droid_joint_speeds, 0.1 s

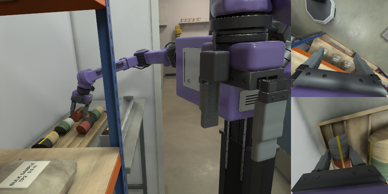R joints 69 79 100 94 -88 -75 -25, 540 -496 36, 32 -13 -94, -85 39 -34, 57. L joints 135 97 77 126 0 -164 108, 329 401 270, 0 0 -100, 0 100 0, 94. Torso joints 758. Base. Camera 527 618 403, -30 -91 -27, -94 33 -5

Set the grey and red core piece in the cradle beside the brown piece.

[-0.08, 0.24, -0.06, 0.43, -0.59, 0.40, 0.27, 0.40, 0.00, 0.00, 0.01, 0.00, 0.01, -0.01, 0.01, 0.00, 0.000, 0.000, 0.000, 0.00]
